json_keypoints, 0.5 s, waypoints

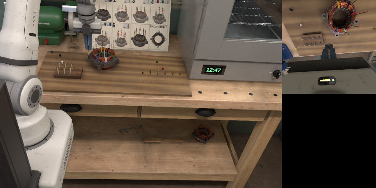R 510 -136 159, 0 0 -100, 2 -100 0, 4. Base. Camera -548 -306 767, 77 -6 -63, -1 -100 7
{"arm": {"points": [509.5, -135.9, 279.3, 509.7, -123.8, 159.3, 510.1, -147.7, 159.3]}, "base": [0.0, 0.0, 0.000]}

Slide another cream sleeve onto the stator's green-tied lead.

{"arm": {"points": [565.5, -230.1, 323.7, 565.7, -220.4, 203.7, 566.0, -240.4, 203.7]}, "base": [-0.1, 0.0, 0.000]}
